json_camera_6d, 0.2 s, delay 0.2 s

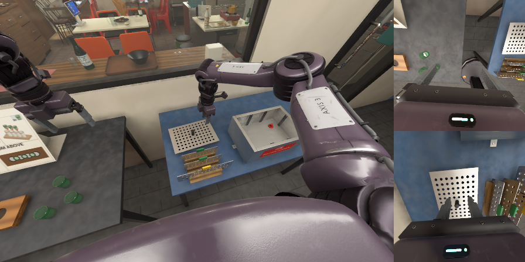R 50 -69 735, 0 60 80, 33 76 -56, 40. L -431 -19 457, 0 60 80, 97 -19 15, 110. Base. Camera 718, 0 -60 -80
{"right": {"position": [0.050, -0.069, 0.735], "rotation": [0.943, -0.266, 0.198, 0.332, 0.756, -0.565], "gripper": 0.040}, "left": {"position": [-0.431, -0.019, 0.457], "rotation": [-0.244, -0.777, 0.581, 0.970, -0.194, 0.148], "gripper": 0.110}, "base": [0.000, 0.000, 0.000]}

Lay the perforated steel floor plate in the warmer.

{"right": {"position": [-0.017, -0.031, 0.775], "rotation": [0.943, -0.268, 0.200, 0.334, 0.757, -0.562], "gripper": 0.040}, "left": {"position": [-0.431, -0.019, 0.457], "rotation": [-0.244, -0.777, 0.580, 0.970, -0.194, 0.148], "gripper": 0.110}, "base": [0.000, 0.000, 0.000]}
